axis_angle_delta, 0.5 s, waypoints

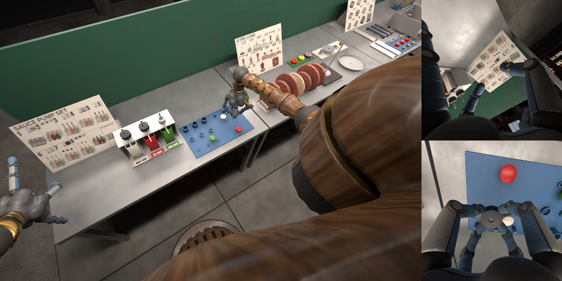R 679 -524 885, 0 0 -100, 58 82 0, 47, tips 0 -34 178, 33 0 178, 0 32 179, -33 -1 179. L 570 439 1082, 75 2 -66, -3 100 0, 57, tips 0 39 179, 146 0 158, 0 -38 179, -145 0 158. Base. Camera 95 -32 1772, 45 -25 -86, -48 -88 0

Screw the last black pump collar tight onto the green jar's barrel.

right position: 3.5 17.7 8.0; rotation: 0.00 0.01 1.00 30.9; gripper: 3.2; thumb: 0.0 0.9 -0.4; index: -1.5 0.0 -0.6; middle: 0.0 -1.4 -0.6; ring: 1.6 0.0 -0.7
left position: 0.0 0.0 0.0; gripper: 5.8; thumb: 0.0 0.0 0.0; index: 0.0 0.0 0.0; middle: 0.0 0.0 0.0; ring: -0.1 0.0 0.0
base: 0.0 0.0 0.0
